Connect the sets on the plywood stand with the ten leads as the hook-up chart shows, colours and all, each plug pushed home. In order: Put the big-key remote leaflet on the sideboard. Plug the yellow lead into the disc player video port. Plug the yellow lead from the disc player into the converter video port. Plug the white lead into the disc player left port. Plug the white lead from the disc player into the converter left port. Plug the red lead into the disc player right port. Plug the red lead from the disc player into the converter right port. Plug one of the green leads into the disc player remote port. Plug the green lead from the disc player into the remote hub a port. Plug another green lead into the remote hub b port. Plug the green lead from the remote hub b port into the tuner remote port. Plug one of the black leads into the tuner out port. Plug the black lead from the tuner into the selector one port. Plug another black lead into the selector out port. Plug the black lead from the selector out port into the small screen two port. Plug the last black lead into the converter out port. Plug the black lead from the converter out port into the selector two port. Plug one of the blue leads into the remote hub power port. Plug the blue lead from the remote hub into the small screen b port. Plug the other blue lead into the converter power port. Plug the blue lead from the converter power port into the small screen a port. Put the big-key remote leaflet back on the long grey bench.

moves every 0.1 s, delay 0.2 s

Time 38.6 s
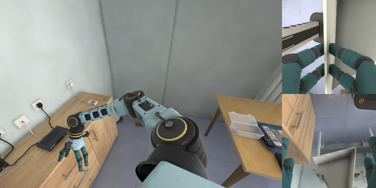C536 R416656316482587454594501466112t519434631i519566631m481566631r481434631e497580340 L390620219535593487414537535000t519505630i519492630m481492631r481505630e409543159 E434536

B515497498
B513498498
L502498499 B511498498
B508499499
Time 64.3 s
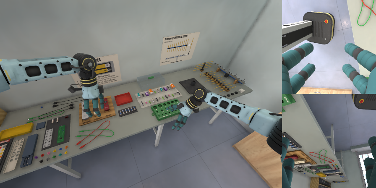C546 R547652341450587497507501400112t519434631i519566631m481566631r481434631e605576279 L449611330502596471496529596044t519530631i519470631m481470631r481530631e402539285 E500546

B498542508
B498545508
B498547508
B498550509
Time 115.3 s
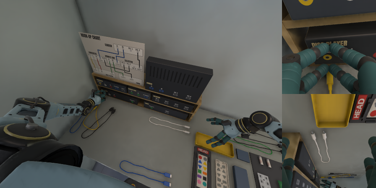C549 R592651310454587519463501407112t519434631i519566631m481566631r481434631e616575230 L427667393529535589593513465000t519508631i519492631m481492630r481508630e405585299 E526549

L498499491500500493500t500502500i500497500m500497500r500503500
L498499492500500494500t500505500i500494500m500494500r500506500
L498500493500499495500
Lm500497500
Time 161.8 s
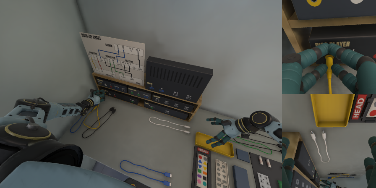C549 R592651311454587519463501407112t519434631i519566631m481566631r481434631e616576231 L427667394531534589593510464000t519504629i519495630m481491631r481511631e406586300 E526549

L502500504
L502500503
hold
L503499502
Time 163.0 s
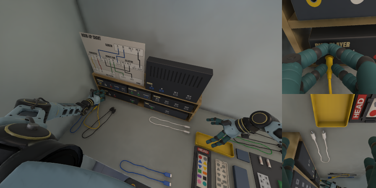C549 R592651311454587519463501407112t519434631i519566631m481566631r481434631e616576231 L427667394531534589593510464000t519504629i519495630m481491631r481511631e406586300 E526549

hold
hold
hold
hold
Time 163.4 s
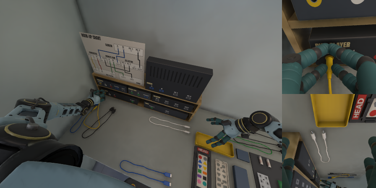C549 R592651311454587519463501407112t519434631i519566631m481566631r481434631e616576231 L427667394531534589593510464000t519504629i519495630m481491631r481511631e406586300 E526549

L502498503502500499500
L501498503503500498500
L501499503504500498500
L502500503504500498500
L503500503504500499500
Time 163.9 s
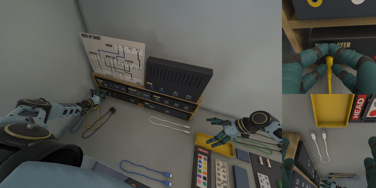C549 R592651311454587519463501407112t519434631i519566631m481566631r481434631e616576231 L426667394531532589593509464000t519504629i519495630m481491631r481511631e407587300 E526549

L503500503504500499500
L504499503504500498500
L503498503504499498500
L503497503
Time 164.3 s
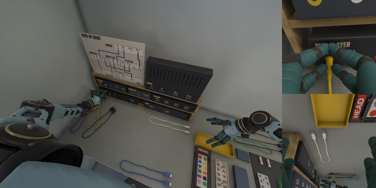C549 R592651311454587519463501407112t519434631i519566631m481566631r481434631e616576231 L427667394532529590593510464000t519504629i519495630m481491631r481511631e408588300 E526549

hold
L503497503
L502497504
hold
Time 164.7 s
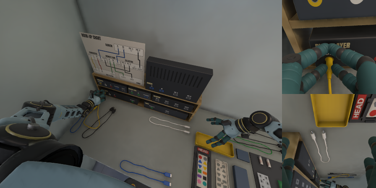C549 R593651311454587519463501407112t519434631i519566631m481566631r481434631e616576231 L427667394531527591593510465000t519504629i519495630m481491631r481511631e409589300 E526549

L501498504
hold
L502500503
hold
L503500503
hold
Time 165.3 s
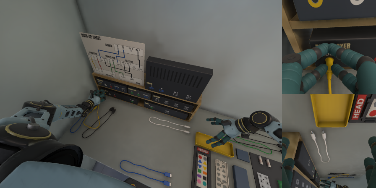C549 R592651311454587519463501407112t519434631i519566631m481566631r481434631e616576231 L427667395532527591593509465000t519504629i519495630m481491630r481511631e409589300 E526549

L504499504
L503498503
hold
L503497504
L502497504
L502498503
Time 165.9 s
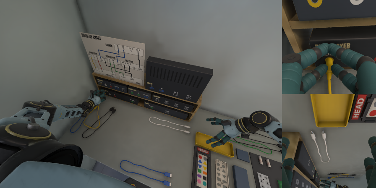C549 R593651311454587519463501407112t519434631i519566631m481566631r481434631e616576231 L427667395531527591593510465000t519504629i519495630m481491630r481511631e409589300 E526549

L502499503
hold
Lm500529478r500471478
hold
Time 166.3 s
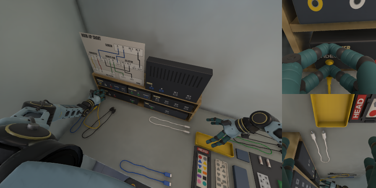C549 R592651311454587519463501407112t519434631i519566631m481566631r481434631e616576232 L427666395531526591593509465000t519504629i519495630m481497628r481504628e408589300 E526549

Lt500502502i500499501m500493503r500507503
Lt500497499i500508497m500504499r500496499
Lt500487493i500522487m500518490r500482490
Lt500478485i500534474m500531477r500468477
Lt500479486i500533475m500530478r500469478
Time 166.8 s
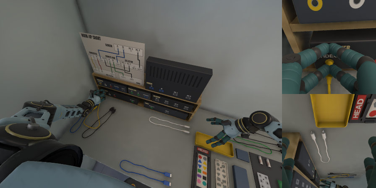C549 R592651311454587519463501407112t519434631i519566631m481566631r481434631e616576232 L427666395531526591593510465000t519506630i519494630m481495629r481506629e409589300 E526549

L501500501t500489493i500521487m500518489r500481489
L500499499t500505500i500499498m500498499r500501499
L500499497t500512502i500488501m500487502r500511502
L499500495r500512502
L498500493t500509502m500489502
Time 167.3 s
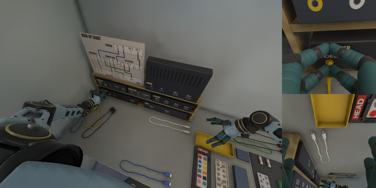C549 R592651311454587519463501407112t519434631i519566631m481566631r481434631e616576231 L427666395531526591593509465000t519506629i519495629m481496628r481505629e408589300 E526549

L498499493t500505501r500505501
L499499494t500502501m500498501
hold
Lt500499500
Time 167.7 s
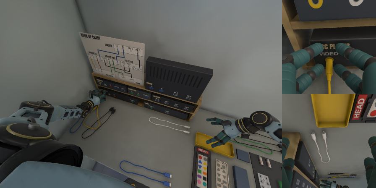C549 R592651310454587519463501407112t519434631i519566631m481566631r481434631e616575230 L426666393531526591593509465017t519517631i519484631m481483630r481516631e407588298 E526549

hold
hold
L500500499
L499501499
L499502499
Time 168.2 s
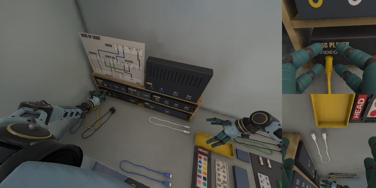C549 R592651310454587519463501407112t519434631i519566631m481566631r481434631e616575230 L426666392532526591593509465018t519517631i519483631m481483631r481517631e407588298 E526549

L499502499
L499503499
hold
L500502499
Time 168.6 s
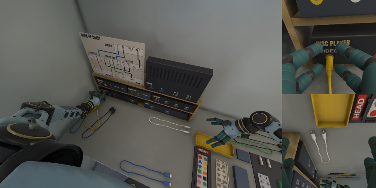C549 R592651310454587519463501407112t519434631i519566631m481566631r481434631e616575230 L426667392532526591593509465018t519517631i519483631m481483631r481517631e408589298 E526549

hold
hold
hold
hold
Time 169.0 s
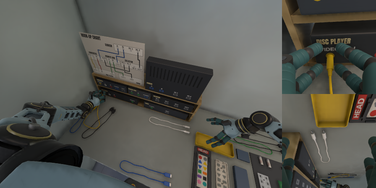C549 R592651310454587519463501407112t519434631i519566631m481566631r481434631e616575230 L426668392532526591593509465018t519517631i519483631m481483631r481517631e409590298 E526549

Lt500495500i500504500m500505500r500496500
hold
Lt500495500m500505500r500496500
Lt500495500i500504500m500505500r500501500
Lt500495500i500504500m500505500r500501500
Lt500495500i500504501m500501500
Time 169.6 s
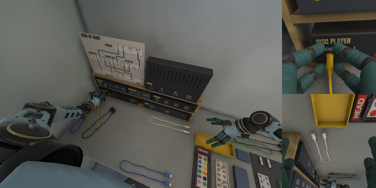C549 R592651310454587519463501407112t519434631i519566631m481566631r481434631e616575230 L426668392532526591593509465009t519512631i519487631m481488631r481514631e409590298 E526549

Lt500495500i500504500
Li500505500
Li500505500
Lt500494496i500510495m500512495r500490496
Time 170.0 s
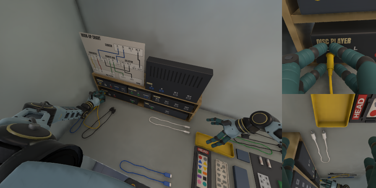C549 R592651310454587519463501407112t519434631i519566631m481566631r481434631e616575230 L426668392532526591593509465000t519506631i519491631m481489632r481516631e409590298 E526549

Lt500485491i500522487m500525487r500476489
Lt500477485i500533476m500535476r500465479
Lt500476484i500534473m500537473r500464476
Lr500464476
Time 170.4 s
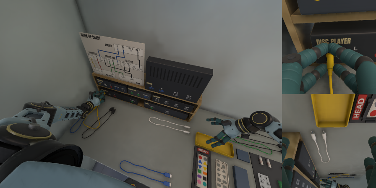C549 R592651310454587519463501407112t519434631i519566631m481566631r481434631e616575230 L426668392532526591593509465000t519504630i519494631m481491631r481513630e409590298 E526549

hold
hold
hold
L500498498
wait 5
L500498499
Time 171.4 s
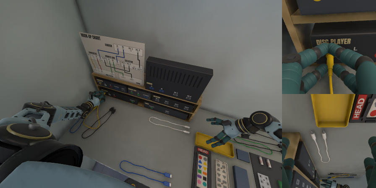C549 R592651310454587519463501407112t519434631i519566631m481566631r481434631e616575230 L426668392532526591593509465000t519503630i519494630m481492631r481513630e408590298 E526549

hold
L501497499
L502498500
hold
L502498501
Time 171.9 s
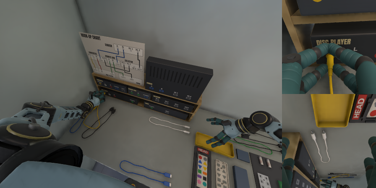C549 R592651310454587519463501407112t519434631i519566631m481566631r481434631e616575230 L426668393532526591593509465000t519503630i519494630m481492631r481513630e408590298 E526549

hold
L502498502
hold
hold
L502499503
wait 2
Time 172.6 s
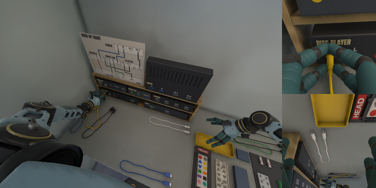C549 R592651311454587519463501407112t519434631i519566631m481566631r481434631e616575231 L426668393531527591593509465000t519503630i519494630m481492631r481513630e409590299 E526549

L503498503
hold
hold
L503498504
hold
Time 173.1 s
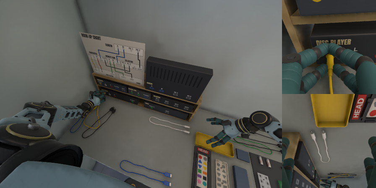C549 R592651311454587519463501407112t519434631i519566631m481566631r481434631e616576231 L426668394531527591593509465000t519503630i519494630m481492631r481513630e409590299 E526549

L500499500500500500500
L501499499
L501499499501500500500
hold
hold
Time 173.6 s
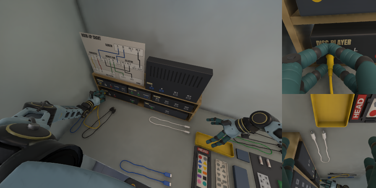C549 R592651311454587519463501407112t519434631i519566631m481566631r481434631e616576231 L426668393531528591593509465000t519503630i519494630m481492631r481513630e409589299 E526549

hold
hold
L502498500
hold
hold
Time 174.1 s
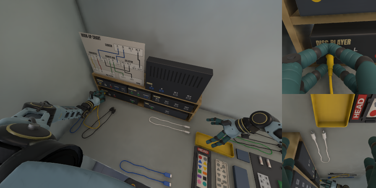C549 R592651311454587519463501407112t519434631i519566631m481566631r481434631e616575231 L426668393531527591593510465000t519503630i519494630m481492631r481513630e409590299 E526549

hold
L501498499
hold
L501498498
L501498497
L500498497
L500498496
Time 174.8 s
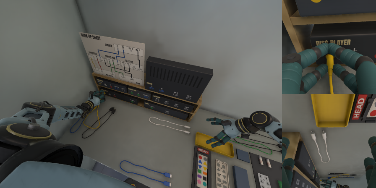C549 R592651311454587519463501407112t519434631i519566631m481566631r481434631e616575230 L426668393531527591593510465000t519503630i519494630m481492631r481513630e408589298 E526549

hold
L499498495
hold
L500499495
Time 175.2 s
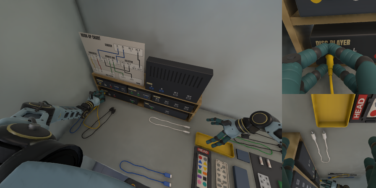C549 R592651310454587519463501407112t519434631i519566631m481566631r481434631e616575230 L426667392531526591593510465000t519503630i519494630m481492631r481513630e408589298 E526549

L499499494500501500500
hold
L500498498500500500500
hold
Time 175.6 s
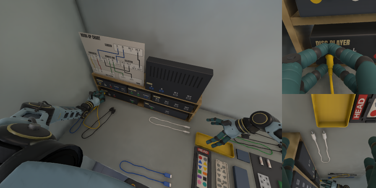C549 R592651310454587519463501407112t519434631i519566631m481566631r481434631e616575229 L426667392532526591593510465000t519503630i519494630m481492631r481513630e408589297 E526549

hold
hold
hold
hold
